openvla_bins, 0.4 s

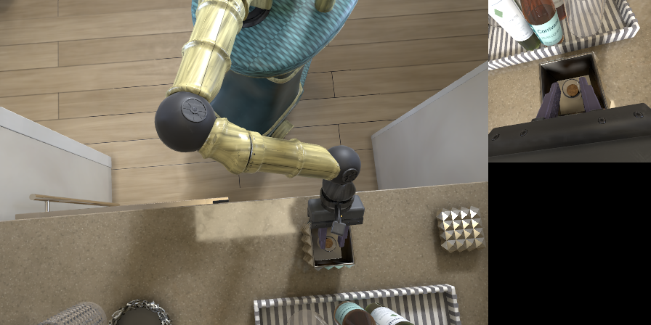R 203 183 846, 7 80 60, -100 9 -1, 32. Camera 1916, 0 -15 -99

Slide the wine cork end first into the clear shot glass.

125 87 85 113 128 128 75
